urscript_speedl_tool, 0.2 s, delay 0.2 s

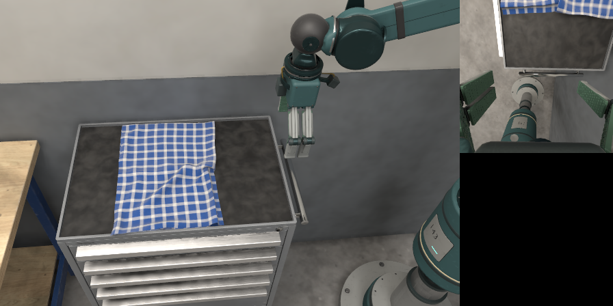R 192 774 775, 0 100 0, -11 0 99, 164. Camera 1014, 3 74 67, 100 -4 0

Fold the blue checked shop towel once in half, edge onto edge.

halt
